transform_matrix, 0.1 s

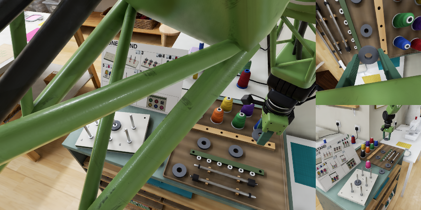R 918 -283 146, 0 -1 -100, 98 21 0, 51. Camera 462 -209 683, 55 40 -73, 54 -84 -6
matrix: -0.211 0.977 0.002 0.918 0.977 0.211 -0.006 -0.283 -0.006 0.001 -1.000 0.146; gripper: 0.051

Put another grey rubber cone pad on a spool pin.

matrix: -0.212 0.977 -0.001 0.901 0.977 0.212 -0.005 -0.243 -0.004 -0.002 -1.000 0.150; gripper: 0.040
